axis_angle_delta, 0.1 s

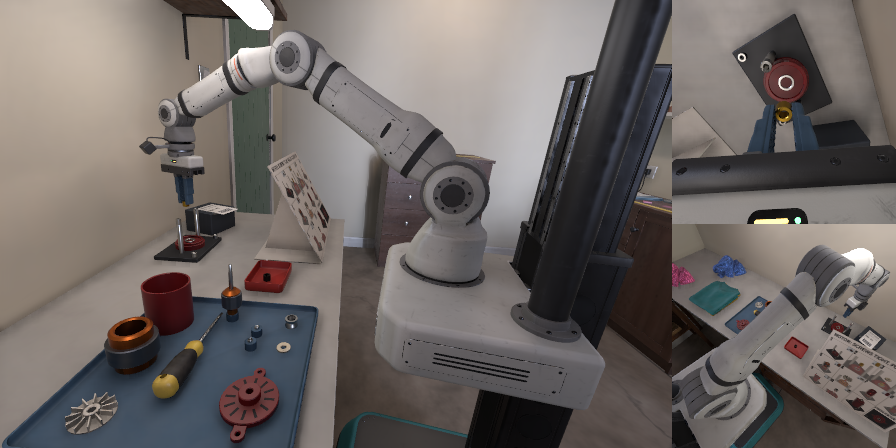R 739 -121 934, 0 0 -100, 98 -22 0, 17. Base. Camera 156 613 1164, 19 -93 -31, -97 -22 6

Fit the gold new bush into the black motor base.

position: 0.2 -0.3 -2.2; rotation: -0.57 -0.81 -0.14 0.2; gripper: 0.0
